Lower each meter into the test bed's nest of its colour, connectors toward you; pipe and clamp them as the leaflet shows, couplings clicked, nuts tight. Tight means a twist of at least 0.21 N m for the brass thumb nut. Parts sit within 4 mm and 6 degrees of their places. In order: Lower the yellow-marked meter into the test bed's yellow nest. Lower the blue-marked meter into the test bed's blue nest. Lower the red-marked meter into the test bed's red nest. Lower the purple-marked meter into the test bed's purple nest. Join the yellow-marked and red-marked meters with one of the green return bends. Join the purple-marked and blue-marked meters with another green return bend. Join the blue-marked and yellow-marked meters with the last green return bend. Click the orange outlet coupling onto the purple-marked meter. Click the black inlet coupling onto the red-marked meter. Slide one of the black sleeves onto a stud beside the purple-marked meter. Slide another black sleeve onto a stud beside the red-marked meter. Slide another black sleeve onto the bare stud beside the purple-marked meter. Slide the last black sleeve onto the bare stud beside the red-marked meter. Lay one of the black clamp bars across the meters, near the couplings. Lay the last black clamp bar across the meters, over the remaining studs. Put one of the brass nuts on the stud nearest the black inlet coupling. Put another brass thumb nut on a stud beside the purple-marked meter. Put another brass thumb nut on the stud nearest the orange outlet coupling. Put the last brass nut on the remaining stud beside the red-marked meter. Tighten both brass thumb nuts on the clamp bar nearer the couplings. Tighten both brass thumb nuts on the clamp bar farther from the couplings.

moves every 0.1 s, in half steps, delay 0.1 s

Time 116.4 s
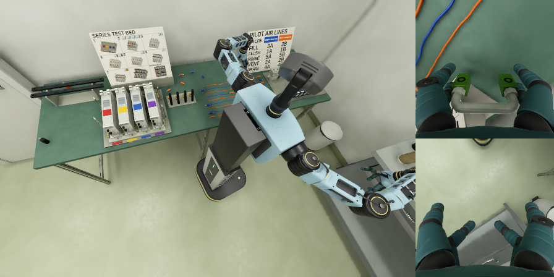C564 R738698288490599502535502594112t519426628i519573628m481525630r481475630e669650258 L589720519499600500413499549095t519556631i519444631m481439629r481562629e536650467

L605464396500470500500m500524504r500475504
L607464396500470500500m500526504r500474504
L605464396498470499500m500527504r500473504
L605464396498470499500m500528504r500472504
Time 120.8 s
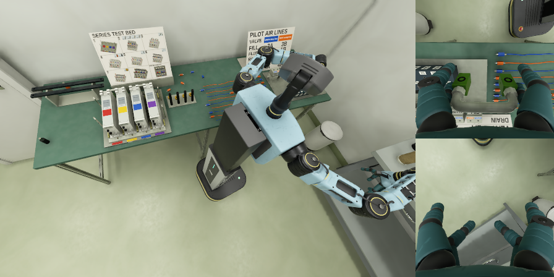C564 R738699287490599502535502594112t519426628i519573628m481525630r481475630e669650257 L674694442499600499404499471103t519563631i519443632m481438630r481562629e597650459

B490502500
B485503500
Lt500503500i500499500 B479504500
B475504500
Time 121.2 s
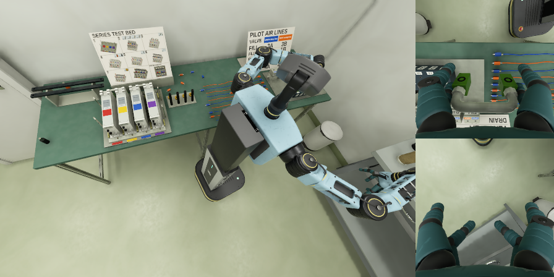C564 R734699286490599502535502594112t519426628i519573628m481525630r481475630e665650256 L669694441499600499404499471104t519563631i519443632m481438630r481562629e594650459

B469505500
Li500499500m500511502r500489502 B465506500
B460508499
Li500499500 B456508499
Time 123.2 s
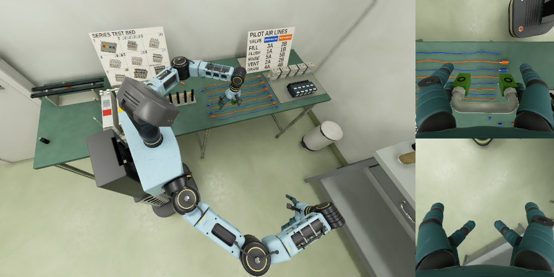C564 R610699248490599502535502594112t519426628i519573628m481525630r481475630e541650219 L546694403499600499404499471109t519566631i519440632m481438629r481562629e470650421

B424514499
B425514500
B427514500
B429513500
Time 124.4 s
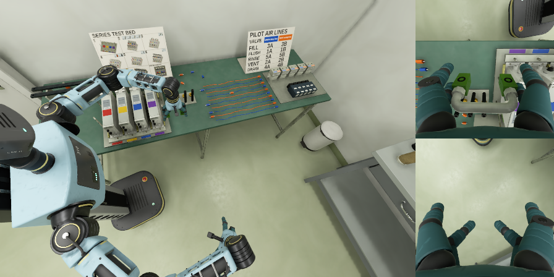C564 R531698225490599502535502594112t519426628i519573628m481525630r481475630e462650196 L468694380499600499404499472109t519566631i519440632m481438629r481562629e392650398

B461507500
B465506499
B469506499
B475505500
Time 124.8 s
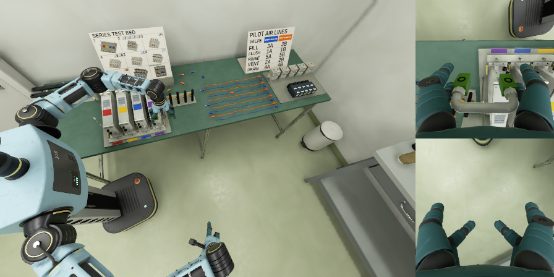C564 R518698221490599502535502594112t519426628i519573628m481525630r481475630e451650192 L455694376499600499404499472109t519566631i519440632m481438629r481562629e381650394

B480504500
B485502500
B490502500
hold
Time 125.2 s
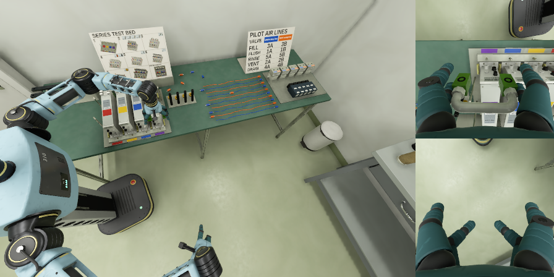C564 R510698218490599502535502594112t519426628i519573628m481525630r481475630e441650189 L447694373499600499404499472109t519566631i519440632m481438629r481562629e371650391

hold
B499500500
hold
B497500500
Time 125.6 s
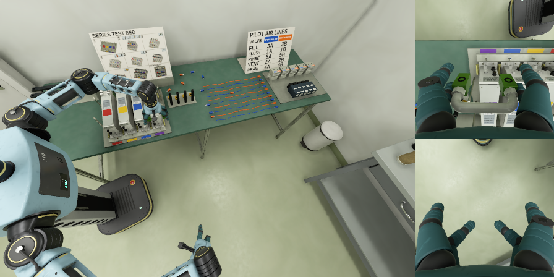C564 R510699218490599502535502594112t519426628i519573628m481525630r481475630e440650189 L447694374499600499404499472109t519566631i519440632m481438629r481562629e370650391

B496501500
B494501500
B494501500
B493501500
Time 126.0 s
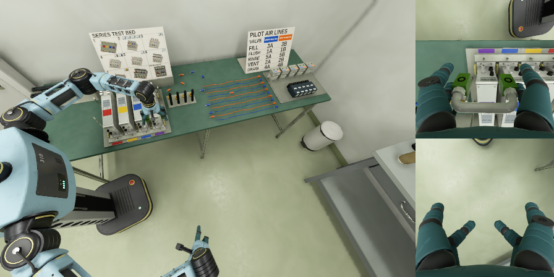C564 R508698218490599502535502594112t519426628i519573628m481525630r481475630e438650188 L444694373499600499404499472109t519566631i519440632m481438629r481562629e368650391

B493501500
B492501500
B491502500
B490502500
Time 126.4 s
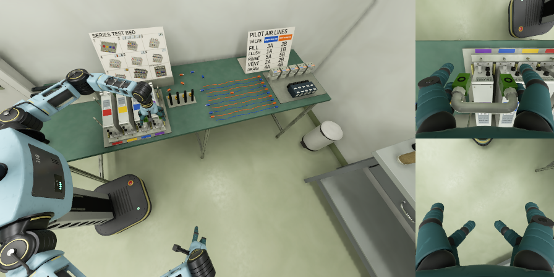C564 R505699217490599502535502594112t519426628i519573628m481525630r481475630e435650187 L442694372499600499404499472109t519566631i519440632m481438629r481562629e365650390

B490502500
B490502500
B489502500
B489502500
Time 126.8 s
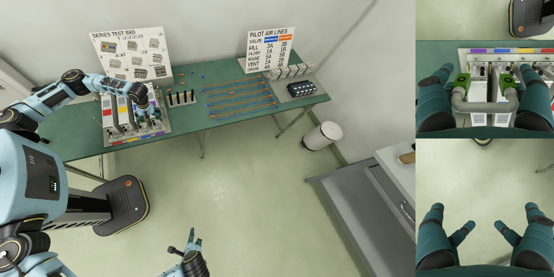C564 R501699215490599502535502594112t519426628i519573628m481525630r481475630e431650186 L437694371499600499404499472109t519566631i519440632m481438629r481562629e361650389

B489502500
B489502500
B489502500
B489502500
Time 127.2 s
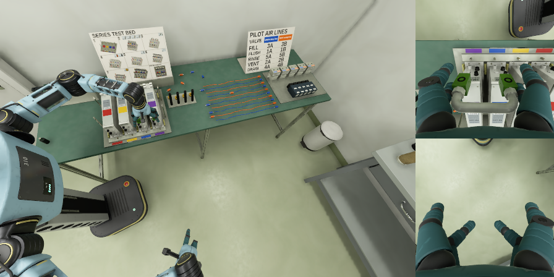C564 R497699214490599502535502594112t519426628i519573628m481525630r481475630e428650185 L433694369499600499404499472109t519566631i519440632m481438629r481562629e358650388

B489502500
B489502500
B490502500
B490502500
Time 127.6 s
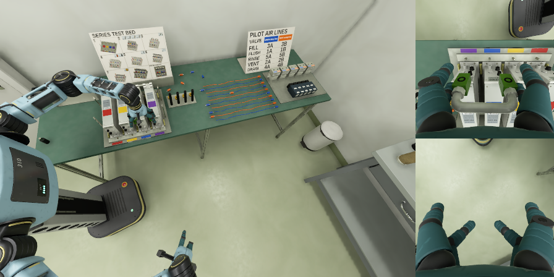C564 R492699213490599502535502594112t519426628i519573628m481525630r481475630e423650184 L429694368499600499404499472109t519566631i519440632m481438629r481562629e353650386

B490502500
B491502500
B492501500
B493501500
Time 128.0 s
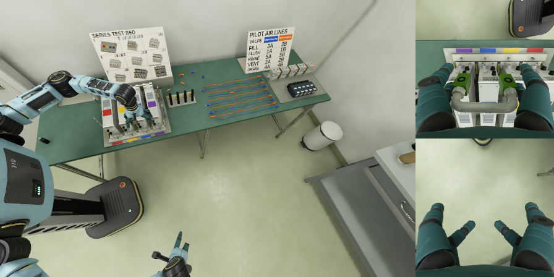C564 R488698212490599502535502594112t519426628i519573628m481525630r481475630e419650183 L425694367499600499404499472109t519566631i519440632m481438629r481562629e349650385

B493501500
B494501500
B495501500
B496501500
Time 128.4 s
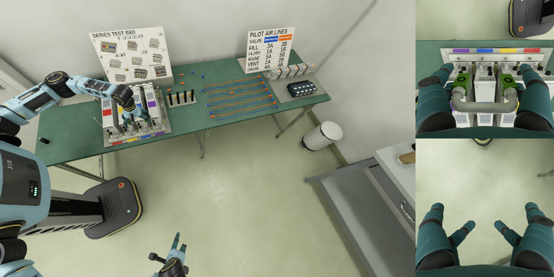C564 R486699211490599502535502594112t519426628i519573628m481525630r481475630e417650182 L423694366499600499404499472109t519566631i519440632m481438629r481562629e347650384

B496501500
hold
hold
hold
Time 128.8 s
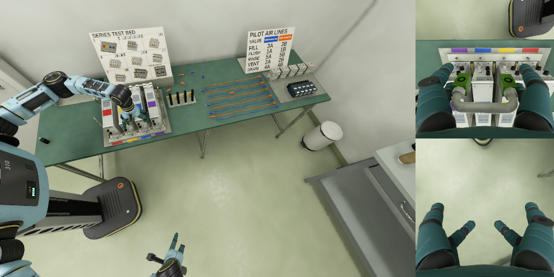C564 R485698211490599502535502594112t519426628i519573628m481525630r481475630e415650182 L421693366499600499404499472109t519566631i519440632m481438629r481562629e345650384

hold
hold
hold
hold
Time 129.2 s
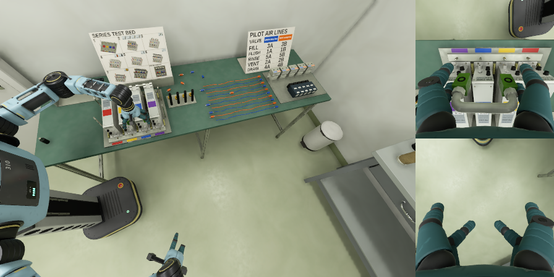C564 R485699211490599502535502594112t519426628i519573628m481525630r481475630e415650182 L421694366499600499404499472109t519566631i519440632m481438629r481562629e345650384

hold
hold
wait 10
Re503490503 L483526490500498500500e491506505
L469554480e479516512
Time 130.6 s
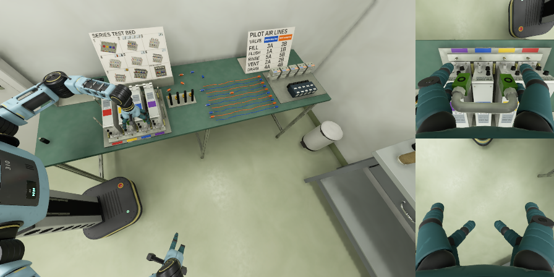C564 R485699211490599502535502594112t519426628i519573628m481525630r481475630e415650182 L421694366499600499404499472109t519566631i519440632m481438629r481562629e345650384

L462586476500496500500
L465602479
L475602486
L485594492
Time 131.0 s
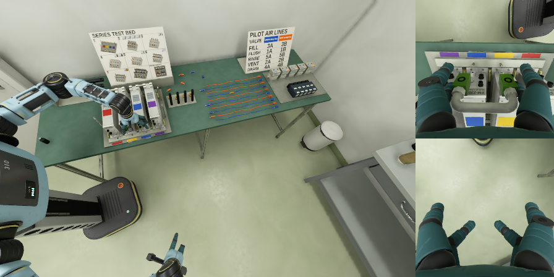C564 R485698211490599502535502594112t519426628i519573628m481525630r481475630e415650182 L416708362499600500405499470109t519566631i519440632m481438629r481562629e341655386

L491566498
hold
hold
hold
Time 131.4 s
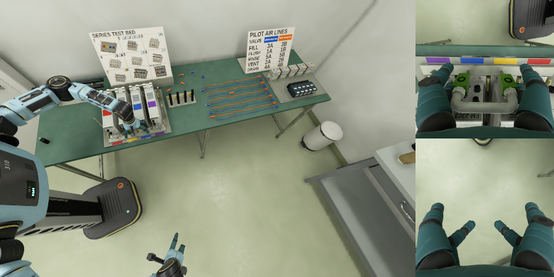C564 R485699211490599502535502594112t519426628i519573628m481525630r481475630e415650182 L415717362499600499405499470109t519566631i519440632m481438629r481562629e341659386

hold
hold
L499510498
L499522498
L498530499
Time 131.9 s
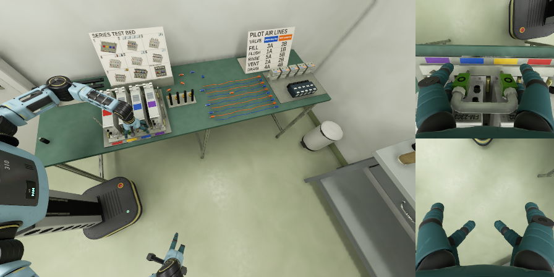C564 R485699211490599502535502594112t519426628i519573628m481525630r481475630e415650182 L416717362499600499405499470109t519566631i519440632m481438629r481562629e341660386

L498530499
L498530501
L498528501
hold
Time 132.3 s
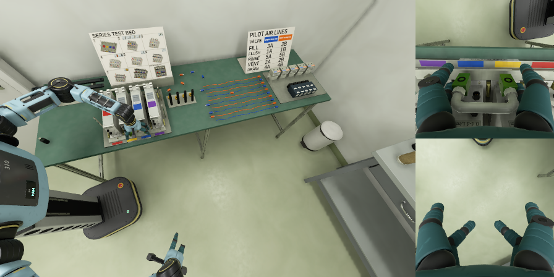C564 R485699211490599502535502594112t519426628i519573628m481525630r481475630e415650182 L416722362499600499405499470109t519566631i519440632m481438629r481562629e341662385

hold
hold
L496502501
hold
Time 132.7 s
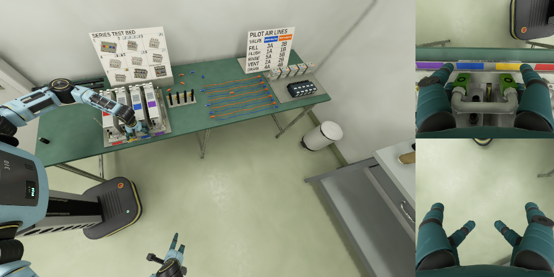C564 R485699211490599502535502594112t519426628i519573628m481525630r481475630e415650182 L416724362499600500405499470109t519566631i519440632m481438629r481562629e341662385

hold
Li500499500m500495499r500505499
Lm500494498r500507498
Lm500492497r500508497
Li500499500m500493497r500507497
Li500498500m500500501r500500501
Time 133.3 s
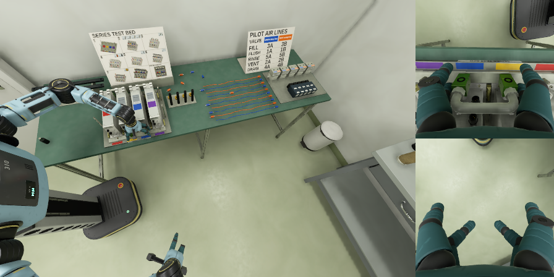C564 R485699211490599502535502594112t519426628i519573628m481525630r481475630e415650182 L416724362499600499405499470110t519566631i519439632m481433628r481567628e341662385

Lr500497502
Li500498500m500503502r500497502
Li500498500m500503502r500497502
Li500497500r500497502
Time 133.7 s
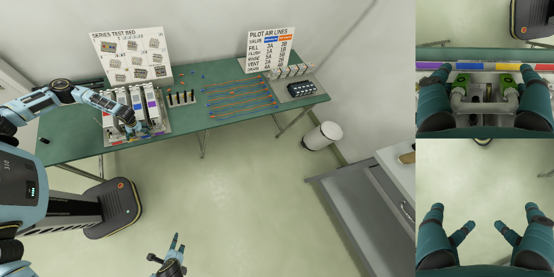C564 R485699211490599502535502594112t519426628i519573628m481525630r481475630e415650182 L416724362499600499405499470112t519566631i519436632m481434629r481566629e341662385

Li500497499m500502502
Lm500501501r500499501
Lm500500501r500501501
Lm500498500r500501500
Lr500502500
Lm500494498r500507498
L498498501m500494498r500506498
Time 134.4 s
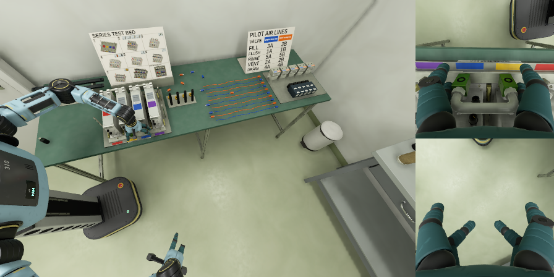C564 R485699211490599502535502594112t519426628i519573628m481525630r481475630e415650182 L416724362499600499405499470112t519566631i519434631m481432630r481568630e341662385

L498496501r500505498
hold
hold
hold
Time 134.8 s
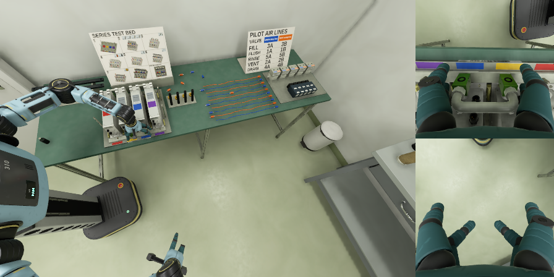C564 R485699211490599502535502594112t519426628i519573628m481525630r481475630e415650182 L416724362499600499405499470112t519566631i519434631m481427628r481573628e341662385

hold
L496462501
L494424502
L487386506500496500500
L475368514500490500500e482448518
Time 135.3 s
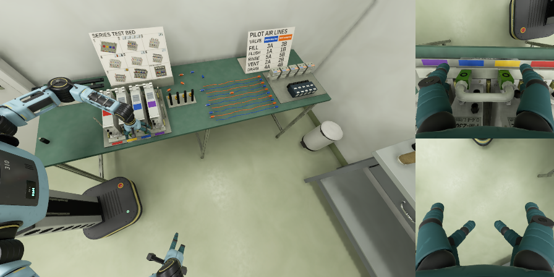C564 R485699211490599502535502594112t519426628i519573628m481525630r481475630e415650182 L415715362499600499405499470112t519566631i519434631m481427628r481573628e340659386

L453368530500478500500e464448525
L431378549500468500500e439448534
Re503498503 L407402567500456500500
Re503496503 L391428578499448502500e396474537
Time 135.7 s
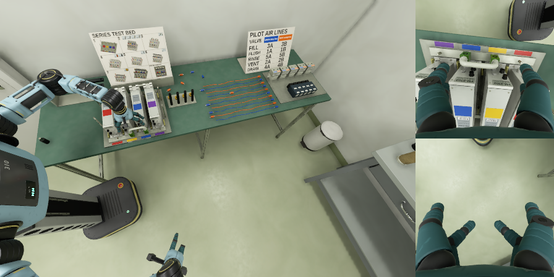C564 R485699211490599502535502594112t519426628i519573628m481525630r481475630e415651182 L407696368501600500410500456112t519566631i519434631m481427628r481573628e332651391

L379452585499442502500
L371474588499438502500
L368488589499438502500
L366496589499436502500
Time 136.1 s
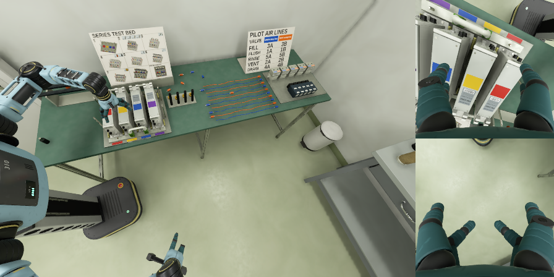C564 R485698211490599502535502594112t519426628i519573628m481525630r481475630e415649182 L388690382501600499428500431112t519566631i519434631m481427628r481573628e312649396

L366498589501436502500
L366500589501436502500
L366500589501436502500
L366500591499436502500
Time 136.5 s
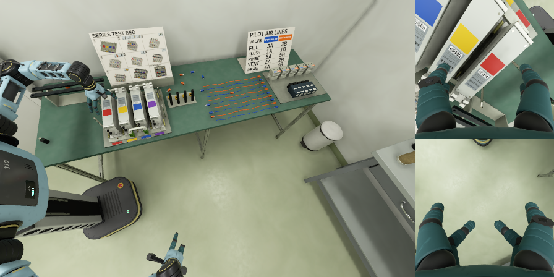C564 R485698211490599502535502594112t519426628i519573628m481525630r481475630e415649182 L368690396501600499455500411112t519566631i519434631m481427628r481573628e290648394

L366498591499436502500
L366498591501438502500
L366496591501438502500
L366498591501438502500e423496456
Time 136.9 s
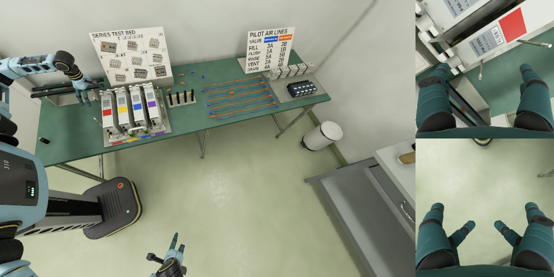C564 R485698211490599502535502594112t519426628i519573628m481525630r481475630e415649182 L350690409501600499483499401112t519566631i519434631m481427628r481573628e277646389

L368498591501436502500
L368500589501436502500
L368500589501438502500
L368500589501438502500
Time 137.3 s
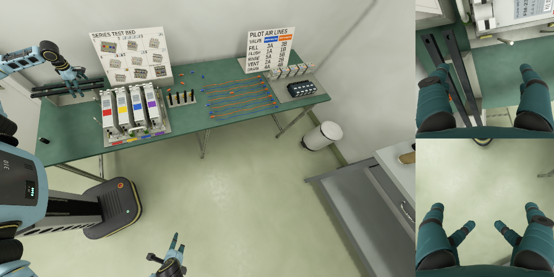C564 R485698211490599502535502594112t519426628i519573628m481525630r481475630e415649182 L327690425502600499521498402112t519566631i519434631m481427628r481573628e263645380

L368500589501438502500
L369500588502436501500
L369500588502436501500
L368500591502438501500e501504502
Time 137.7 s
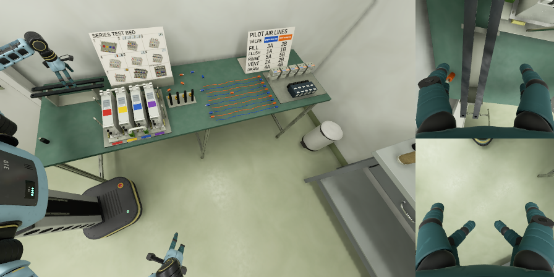C564 R485698211490599502535502594112t519426628i519573628m481525630r481475630e416649182 L306690439502600499552498415112t519566631i519434631m481427628r481573628e259644377

L368500591502438501500
L369502588502438501500
L373516585501438504500
L383536578501444504500
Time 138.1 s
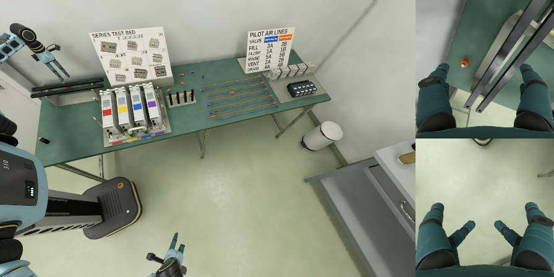C564 R484698211490599502535502594112t519426628i519573628m481525630r481475630e416649182 L288690451503600499575498433112t519566631i519434631m481427628r481573628e261645378

L409576560501456504500
L440608538503472503500
L468622518
L485612506
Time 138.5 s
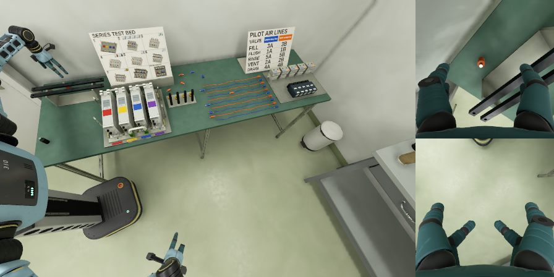C564 R485698211490599502535502594112t519426628i519573628m481525630r481475630e416649182 L274702460502600499588498452112t519566631i519434631m481427628r481573628e266646383

L494576500
L498542499
hold
hold
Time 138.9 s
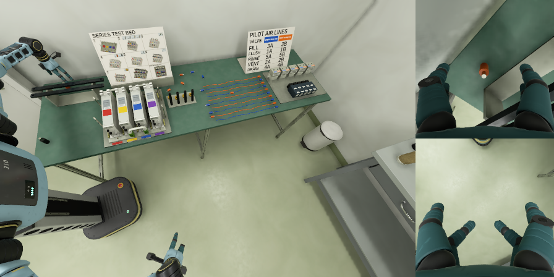C564 R484698211490599502535502594112t519426628i519573628m481525630r481475630e416649182 L273714461501600500588499453112t519566631i519434631m481427628r481573628e268648384

hold
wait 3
L501498496
hold
hold
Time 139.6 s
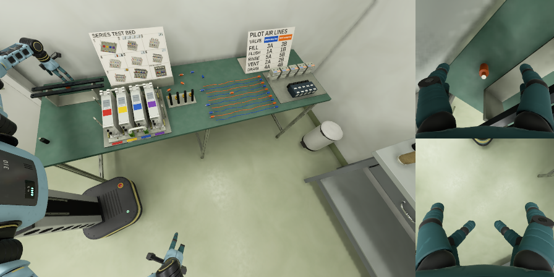C564 R484698211490599502535502594112t519426628i519573628m481525630r481475630e416649182 L273714461501600500588499453112t519566631i519434631m481427628r481573628e267648384

hold
hold
L498528499t500488500i500513500m500519503r500481503
L494558502
L494580500t500489499i500512500r500482502
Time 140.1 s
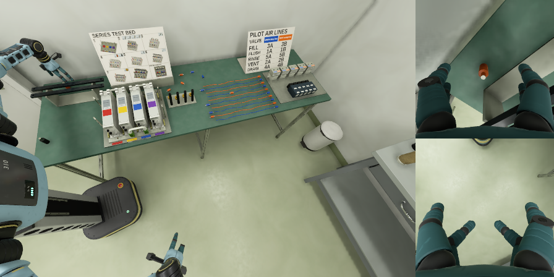C564 R484698211490599502535502594112t519426628i519573628m481525630r481475630e416649182 L273716461501600500588499453105t519560632i519439631m481434630r481566630e268648384

L494582500t500490499i500511499m500513500r500486500
L496558499t500489500i500512500m500512500r500487500
Lt500487500i500512500m500512500r500487500
L498510499t500487500i500512500m500512500r500487500
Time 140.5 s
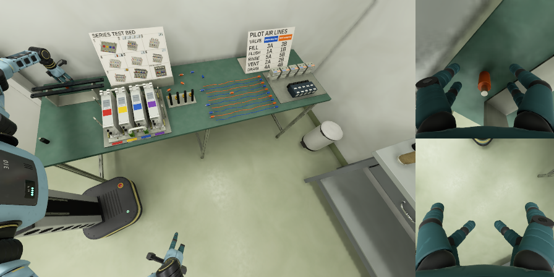C564 R485698211490599502535502594112t519426628i519573628m481525630r481475630e416649182 L273728461501600500588499453077t519546631i519453631m481451631r481548631e272650386

Lt500488500i500512500m500512500r500487500
Lt500495500i500510500m500512500r500494500
Lt500495500i500505500m500505500r500495500
Lt500498500i500503500m500505500r500496500
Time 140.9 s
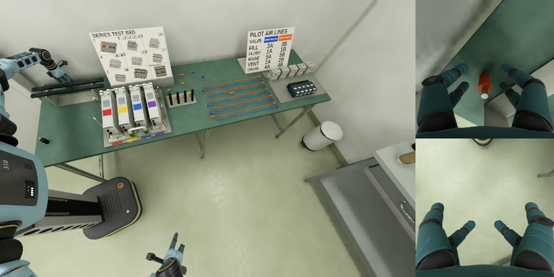C564 R484698211490599502535502594112t519426628i519573628m481525630r481475630e415649182 L273729461501600500588499453053t519534631i519466631m481464631r481536631e272650387

Lm500508500r500493500
L499498498m500510502r500490502
Lm500518497r500482497
Lm500518496r500482496
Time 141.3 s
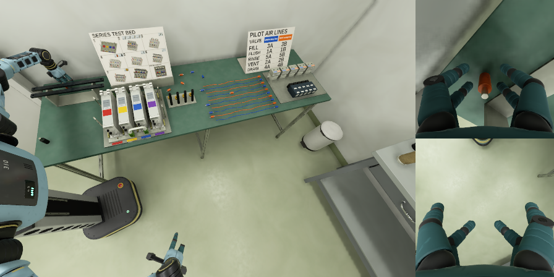C564 R484698211490599502535502594112t519426628i519573628m481525630r481475630e416649182 L273729461501600500588499453049t519533631i519467631m481474632r481526632e272650387

Lm500518495r500482495
Lm500517494r500483494
Lm500517493r500483493
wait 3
L501464498
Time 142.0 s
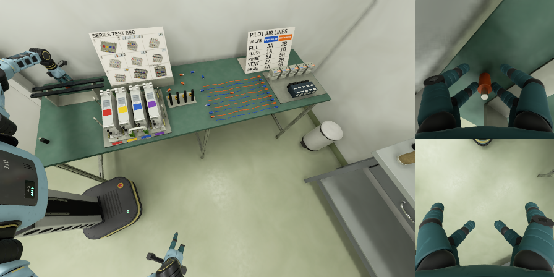C564 R484698211490599502535502594112t519426628i519573628m481525630r481475630e416649182 L273729461501600500588499453049t519533631i519467631m481482630r481518629e272650387

L503428495
L509390489499504498500
L517370478500510500500e453482468
L530364466500520500500
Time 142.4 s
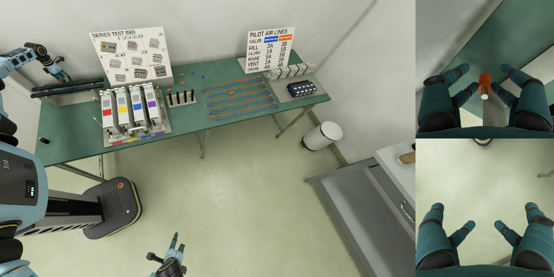C564 R484698211490599502535502594112t519426628i519573628m481525630r481475630e415649182 L274716460501600500588499452049t519533631i519467631m481482630r481518629e267648383

L545368454500530500500
L561382438500540500500
L578400425500548500500
L589420412498554501500
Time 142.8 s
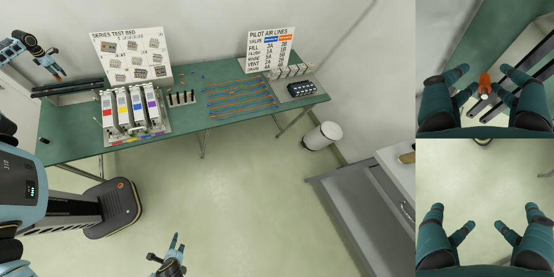C564 R484698211490599502535502594112t519426628i519573628m481525630r481475630e416649182 L281699454501600501579499439049t519533631i519467631m481482630r481518629e261645379

L597438403498560501500
L601456398498562501500e479502479
L605470394498566499500
L606482392498566499500
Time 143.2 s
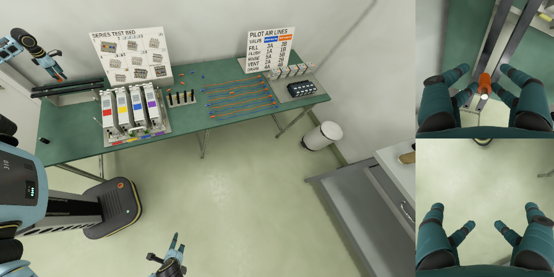C564 R485698211490599502535502594112t519426628i519573628m481525630r481475630e416649182 L299689438501600501553501415049t519532631i519467631m481482630r481518629e255644373

L608490391496566499500
L608496391496566499500
L610498391496568499500
L610498391498568499500e524508526
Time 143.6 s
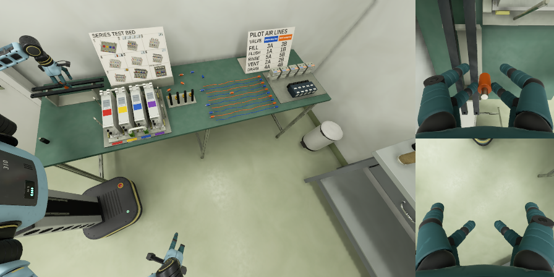C564 R485698211490599502535502594112t519426628i519573628m481525630r481475630e416649182 L314688423500600500525500403049t519532631i519467631m481482630r481518629e255644373

L610498391498568499500
L607498390498566499500
L607500390498568499500
L607500390498568499500
